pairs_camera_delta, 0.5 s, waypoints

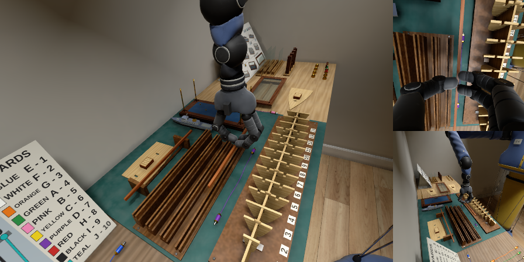R 124 34 580, 19 82 55, 83 17 -53, 0, tips 0 -13 159, 15 9 161, -15 9 161. Base. Camera 509, -12 -79 -59

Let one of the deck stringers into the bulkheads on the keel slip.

position x=+91 y=+8 z=-21 rotation rx=+0.5 ry=-0.1 rz=+0.2 thumb thumb_x=+0 thumb_y=+5 thumb_z=-3 index index_x=+0 index_y=-4 index_z=-2 middle middle_x=+0 middle_y=-4 middle_z=-2 | base forward=+0 left=+0 turn_left=+0.0
